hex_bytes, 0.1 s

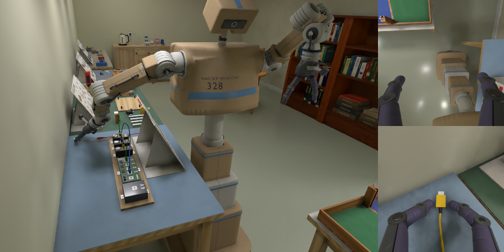R -605 691 1243, -71 69 14, 19 0 98, 26, tips 0 -22 146, 0 21 147. L 434 288 886, 0 100 0, -93 0 -36, 126, tips 0 75 146, 0 -74 147. Base. Camera 705, 2 43 90, 100 -4 0

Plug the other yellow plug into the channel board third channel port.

800800800800800800CC2800800800800800800800800800800800800000800800800800800800800800800
